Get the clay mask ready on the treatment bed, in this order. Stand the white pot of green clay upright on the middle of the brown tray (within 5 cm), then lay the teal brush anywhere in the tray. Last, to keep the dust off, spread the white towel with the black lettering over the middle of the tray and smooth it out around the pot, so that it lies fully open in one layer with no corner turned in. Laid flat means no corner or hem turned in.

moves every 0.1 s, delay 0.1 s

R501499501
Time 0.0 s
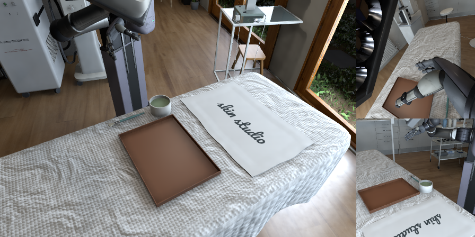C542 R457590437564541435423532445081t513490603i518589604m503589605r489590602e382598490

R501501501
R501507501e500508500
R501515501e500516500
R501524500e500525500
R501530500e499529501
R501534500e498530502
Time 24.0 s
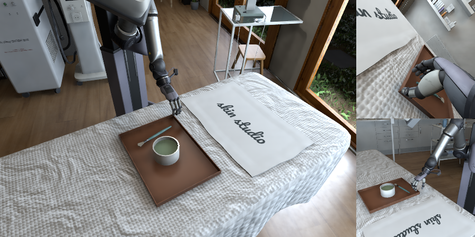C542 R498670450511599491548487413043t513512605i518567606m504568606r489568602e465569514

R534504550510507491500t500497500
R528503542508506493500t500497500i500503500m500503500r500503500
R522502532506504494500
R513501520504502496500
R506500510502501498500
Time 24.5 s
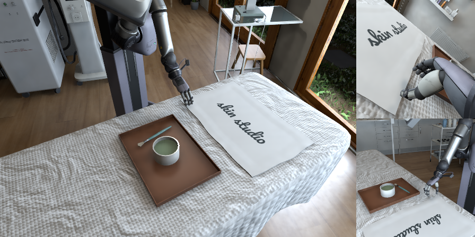C542 R512672471523597503537494407053t513507605i518572606m504572606r489573602e471569525

hold
hold
hold
R500508500
R501517500e514512496
R501523500
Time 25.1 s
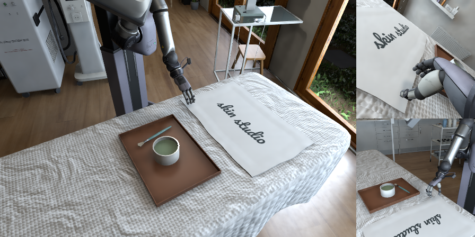C542 R515672475526597505536495407054t513506605i518572606m504573606r489573602e471569526

R501521500
R500513501
R500506501
hold
R500501501
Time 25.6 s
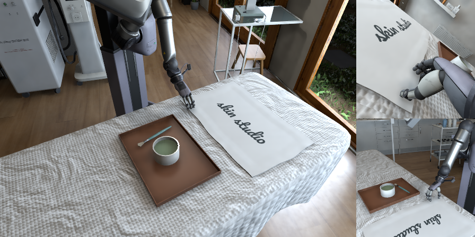C542 R515680475526597505536495407054t513506605i518572606m504573606r489573602e477574524

Rm500500499
hold
Rt500499499
R500502501
Rt500501500r500494500
R501502501t501517499i499491499m500494500
R501502501t502532494i499482498m500490499
R501503501t503542488i499477496m500487498r500495500
Rt502530490i500483496m500487498r500491500
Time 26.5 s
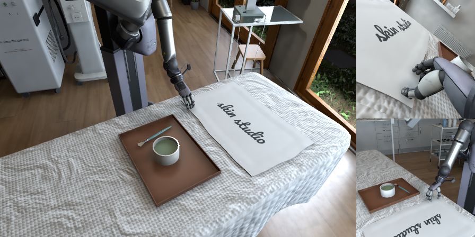C542 R515680475526597505536495407037t514517604i517564605m504569605r489570602e477574524

Rt500509497i500491498m500489499r501487500
Rt499495503i500496500m500493500r500488500
Rt498492504i500497500r500490500
R499503502t499492504i500499500m500497500r500496500
Rt499493503i500500501m500498501r500498499
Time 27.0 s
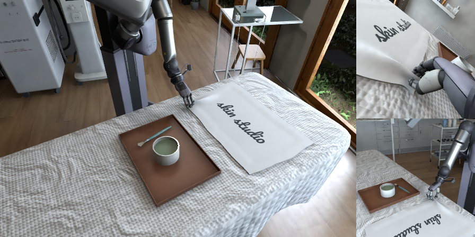C542 R515680474526596504536494407007t514535600i517553604m504556604r489559603e477575524

Rt499495502i500502501m500500501r500499499
Rt499491502i500506501m500504501r500502500
R499502502t499486502i500510501m500509501r500505500
Rt500485501i500510500m500510501r500506500
Rt500486501i500507500m500510501r500506500
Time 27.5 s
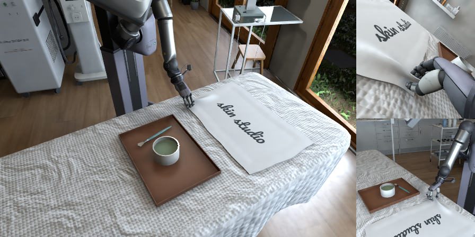C542 R515680474526596504536494407017t513527603i517557605m504556604r490560602e477575524

Rt500488500m499509501r500506500
Rt499489500
Rt499490500m499506501
Rt499504500i500498500m500501501r500494501
Rt501521497i500490499m500495500
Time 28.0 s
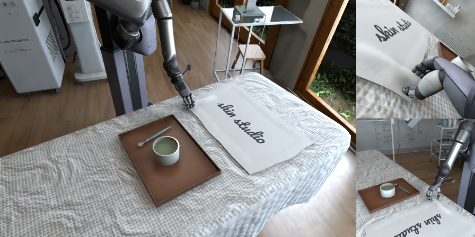C542 R515680475526596505536495407039t513514604i517565605m503565605r490567602e477575524

Rt503535489i500482496m500491498
Rt504539484i500479494m500488497r500494499
Rt503528486i500482494m500488497r500492499
Rt501514493i499488496r500492500
R499502503t500510496i499490497m500493499r500493500
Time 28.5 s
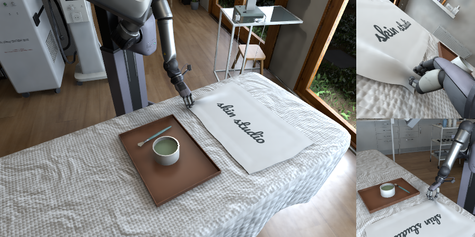C542 R515680474526596504536494407004t515539598i518553603m503558603r490561602e477575524

Rt500504499i499492499m500495500r500494500
Rt499500501i500495500m500496500r500497499
R499503502t499497502i500496500
Rt499501500i500495498m501496499
Rt499501500i500496499r500499500
Rt501511496i500491497m500494499r500498500
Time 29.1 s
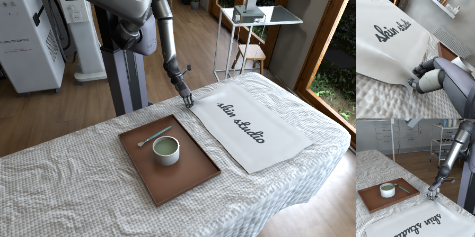C542 R515680474526596504536494407005t514536601i517553605m503555604r490556602e477575524

R499502503t503522488i499484494m500491497r500497499
Rt503526484i499481492m500489496r500496499
Rm501489496r500496499
Rt504525484i501481492m501489496
R499503502t505525484i502480492m501489496r500497499
hold
Rt502526483m499488496
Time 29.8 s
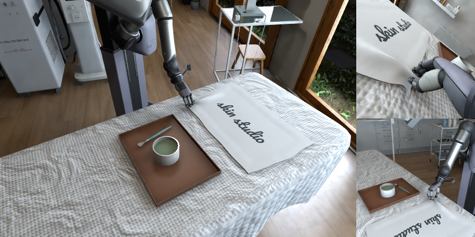C542 R515680475526596504536494407002t516538601i521551605m504553604r490553601e477575524

Ri497480491
Rt503527483
Ri498479491
Rr500498500
R498501501i498479490m501488495
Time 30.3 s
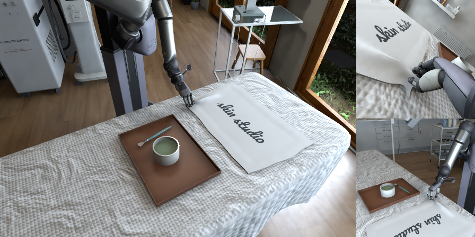C542 R516680475526596504536494407001t515538601i519551605m503552604r490552601e477575524

R496492498500500501500t504528482r500498500
R493481493499500501500r500497500
R491470488497500501500i501479490
R489462484496500501500t504528482r500497499
R485457479494499502500r500497499
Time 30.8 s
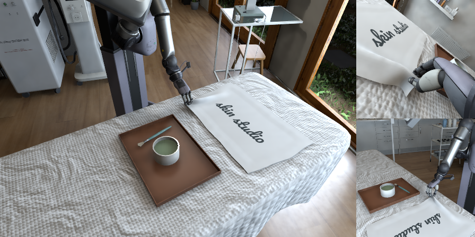C542 R514675473525597503536494407001t514538601i516551605m503552605r490550601e474571525

R481454472492498503500i501478490
R478453466489497504500
R476452462488497505500m501488495r500497499
R474451460487497505500
R473451458487497505500
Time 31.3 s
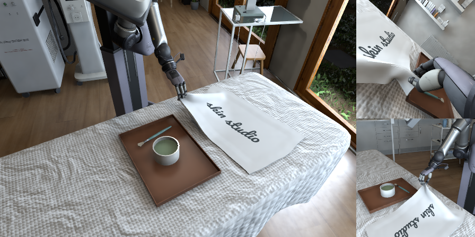C542 R505655458521597490540483410001t514538601i516551605m504552605r489549601e461563527

R472454456487497505500
R471458454487497506500r501498500
R469465451488496507500
R466471449489496508500
R464480446491497508500r500497499
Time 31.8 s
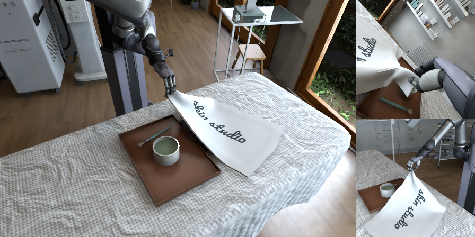C542 R493637438514596474547470417001t515538601i516551605m504552605r490548601e448559523

R463487444493497509500m499487494
R463494443494498510500t503528482
R463499443494498510500
R462506444494498510500
R462511445494497510500
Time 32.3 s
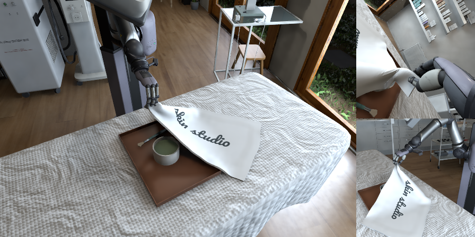C542 R477633413502594465554469422000t515538601i516551605m502551605r490547601e435563507

R461518447495497511500i501477489
R462523448495497512500
R463529452496498513500
R464534454498498513500
R465539458499498514500
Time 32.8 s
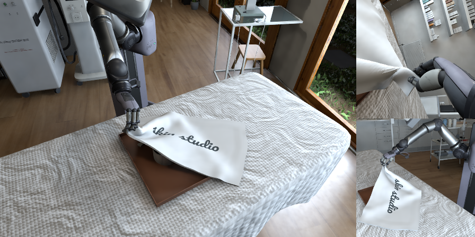C542 R462641392490591459562474426000t516538601i517551605m502551605r490547601e425577490

R465543460499497514500
R465545461498497514500
R466545463498497513500r501497499
R469542467498498512500
R472538472499498511500
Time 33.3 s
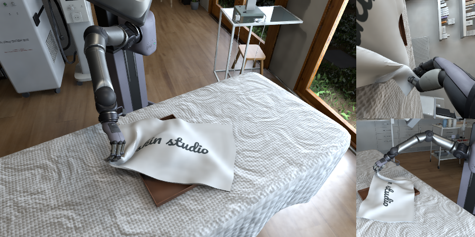C542 R446661373473586457570487429000t516538602i517551605m502551605r490546601e420599476

R478534479499499509500
R484532487
R492530495
R498527500499500501500
R501520502t501524486i500480492m502491496r499500500
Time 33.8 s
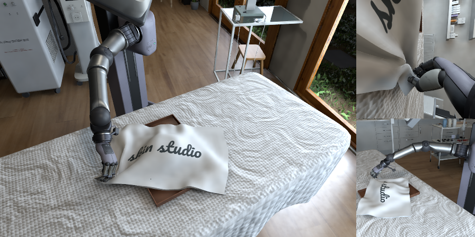C542 R438675366465583456571494430000t516538602i517551605m502551605r490546601e423618470

Rt499505497i500493497m502500499r499508501
R501504502t497484503i500507500m501510500r500512501
Rt496478503i500512500m500511500r500516501
Rt496475502i500513500m500511500r500511501
Rt498485501m500506500r500507500
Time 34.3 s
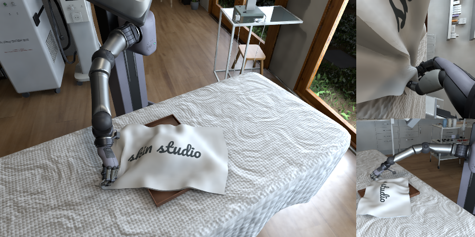C542 R438680366464582456572494430024t513524604i517559605m503560605r490559602e424621470

Ri500503500m500502500
Rt501500500i500499500r500501500
Rt501502500m500499500
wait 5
R501498503
hold
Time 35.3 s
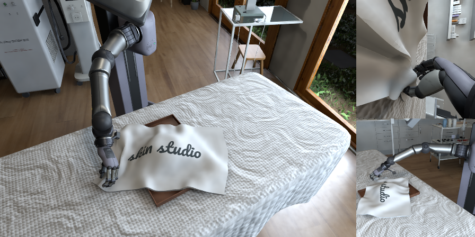C542 R439680366464582456572494430036t512515605i517563605m503563605r489564602e424621470

hold
R500499502
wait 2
R500492502t500499500i500501500m500501500r500501500
R500484503t500498500i500502500m500502500r500502500
R501474506
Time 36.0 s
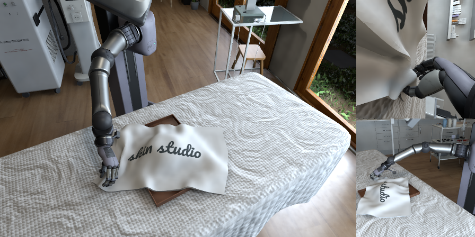C542 R439679366464582456572494430036t512515605i517564605m503564605r489564602e424620470

R501470510
R500472513
R499478515e487473508
R498487512e489483506
R499493508e493491504
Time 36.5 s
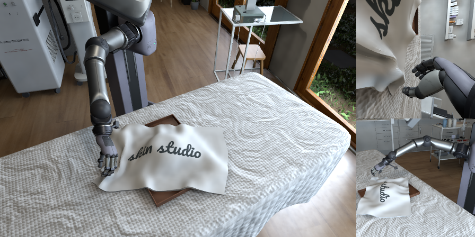C542 R439669370465582456572493431039t512514604i517565605m503565605r489566602e420609472

Re497498501
hold
hold
hold
R499494500500502498500t500501500i500499500m500499500r500499500
R498490499499504496500t500504500i500496500m500496500r500496500
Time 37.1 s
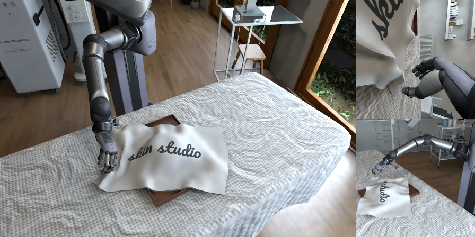C542 R438667371465582456572494430039t512514604i517565605m503565605r489566602e418606473

R496490498497508491500t501510498i500495499m500497499
R495495498495511488500t500503500i500497500m500497500
R494500497494514485500t500501500i500498500m500498500r500496500
R493501496494515484500t500508499i500495500m500497500r500495500
R493502496494515484500t500501500i500498500m500497500r500497500
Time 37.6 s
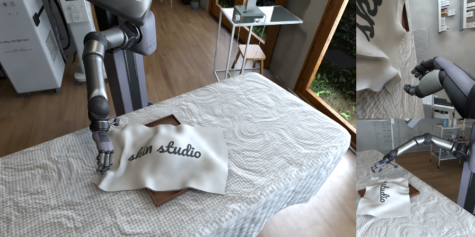C542 R437665370470585456561482423030t513519604i517561605m503561605r489561602e420604474

R493502496494515484500t500503500i500496500m500495500r500495500
R493502496494516484500t500501501i500496500m500495500r500495500
R493502496494516483500m500495500r500495500
R493502496494516483500t500503500i500496500m500496500
R492501496493515484500t500504499i500498500m500499500
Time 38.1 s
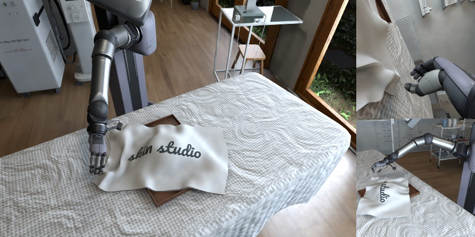C542 R434667368481587455536463414019t513523604i517555605m503555605r489554602e431602473

R493501496493515484500t501516495i500492498m500496498
R493502496493515484500t500503500i500499500m500499500
R493503497494516484500t501511497i500494498m500496499
R493504497494516484500t500497501i500501500m500501500
R494506497494515485500t499494502i500503501m500501501
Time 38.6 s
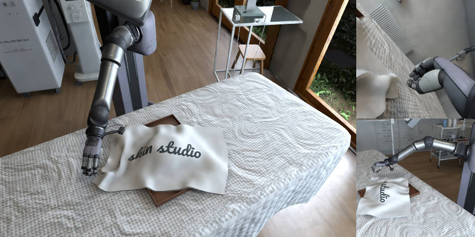C542 R432668366491586450508451413006t513532603i517550604m503552604r489553602e440606473

R494509497495513486500m500502501
R496517498496509491500
R497523499
R499524500
R498520501
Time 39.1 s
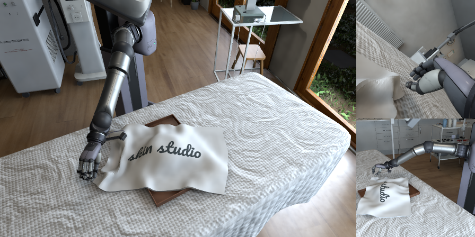C542 R429673364498584446482446418013t512527605i517552605m503552605r489553602e445614472

R492511498500500500500
R485505496
R478501493
R475501492
R475500491
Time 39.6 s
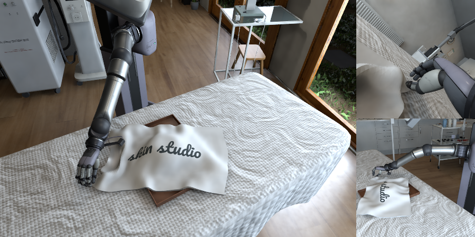C542 R426679363498584445481446418012t513528604i517552605m503552605r489553602e442620470

R477498492
R483490495t498497500
R490481498
R497470500
R500466501t499500500
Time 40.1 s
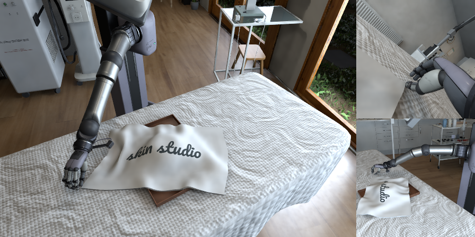C542 R417677359497584446481446418014t513526604i517552605m503552605r489553602e433622469

R501473501t500501500
hold
hold
hold
hold
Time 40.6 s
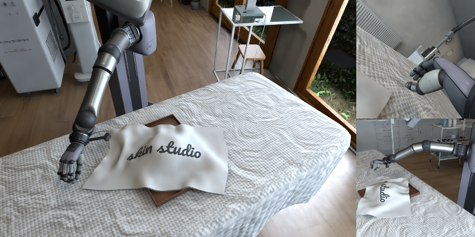C542 R417668359497584446482446418013t512526604i517552605m503552605r489553602e432615470

R503493507501500500500
R505488516
R509489532503500500500
R511494547505500499500
R512500558506500499500
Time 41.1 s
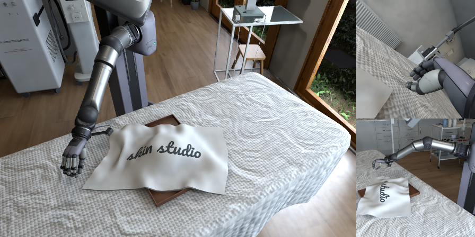C542 R419666365498585447482448417013t512527604i517552605m503552605r489553602e434607472

R513502563507501499500
R513503565507501500500
R514503566507501500500
R515504566507500500500
R515504566507500499500
